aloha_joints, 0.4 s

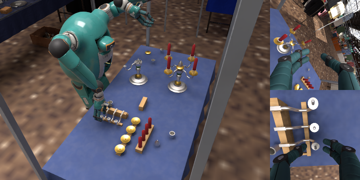R joints -55 140 18 120 -85 28 -43, 290 -389 833, 0 -1 -100, -1 -100 1, 42, tips 0 -30 145, 12 29 146, -12 29 146. L joints 109 53 -55 134 -122 110 65, 429 79 1268, 91 0 -42, 37 -49 79, 30, tips 0 24 145, 12 -23 147, -12 -23 146. Torso joints 487. Base. Camera 872 -1184 1883, -31 69 -66, 92 39 -2
[1.908, 0.923, -0.958, 2.340, -2.127, 1.922, 1.137, 0.24, 0.000, 0.024, 0.145, 0.012, -0.023, 0.147, -0.012, -0.023, 0.146, -0.959, 2.449, 0.313, 2.103, -1.476, 0.490, -0.752, 0.33, 0.000, -0.030, 0.145, 0.012, 0.029, 0.146, -0.012, 0.029, 0.146, 0.487, 0.000, 0.000, 0.000]

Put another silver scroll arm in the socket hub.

[1.908, 0.923, -0.958, 2.340, -2.127, 1.923, 1.137, 0.24, 0.000, 0.024, 0.145, 0.012, -0.023, 0.146, -0.012, -0.023, 0.146, -0.960, 2.450, 0.312, 2.103, -1.480, 0.486, -0.747, 0.27, 0.000, -0.026, 0.145, 0.012, 0.025, 0.146, -0.012, 0.024, 0.146, 0.487, 0.000, 0.000, 0.000]
